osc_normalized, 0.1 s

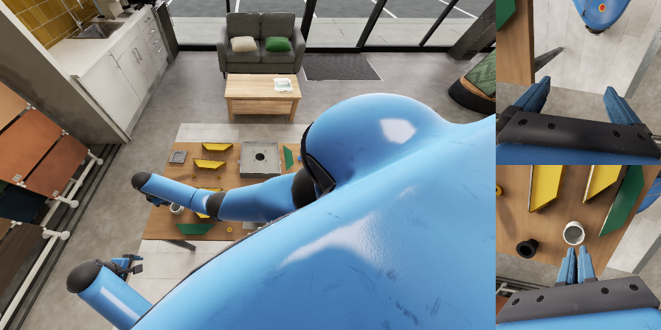R 557 56 155, 0 0 -100, -97 24 0, 8. L 373 292 155, 0 0 -100, -75 66 0, 94. Base. Camera 85 -51 927, 41 -36 -84, -66 -75 0

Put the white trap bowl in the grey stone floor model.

[0.000, 0.000, 0.000, 0.000, 0.000, 0.000, 0.81, 0.000, 0.000, 0.000, 0.000, 0.000, 0.000, -1.00, 0.033, -0.056, 0.017]
